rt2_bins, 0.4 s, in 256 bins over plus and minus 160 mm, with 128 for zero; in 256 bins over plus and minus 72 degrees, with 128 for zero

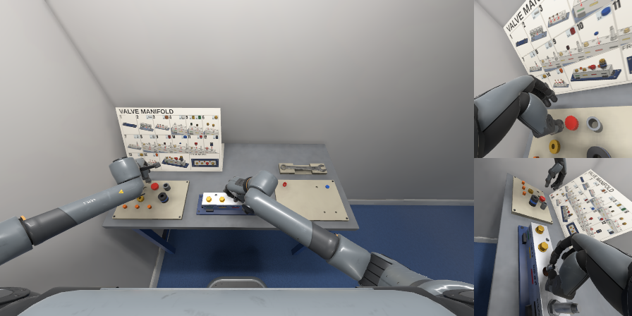R 455 7 71, -1 0 -100, 62 79 0, 4, tips 17 30 109, 25 57 109, 6 45 63, -14 43 57. L 542 394 101, 1 0 -100, -86 -50 -1, 38, tips 16 -19 123, 26 -74 125, 6 -74 125, -13 -41 66. Base. Head 0 52. Camera 126 0 752, 62 0 -78, 0 -100 0

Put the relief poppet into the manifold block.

0 129 127 126 128 128 128 254 128 128 128 128 128 128 128 128 128 128 128 128 128 128 128 128 128 128 152 128 128 128 128 128 128 128 128 128 128 128 128 128 128 128 128 128
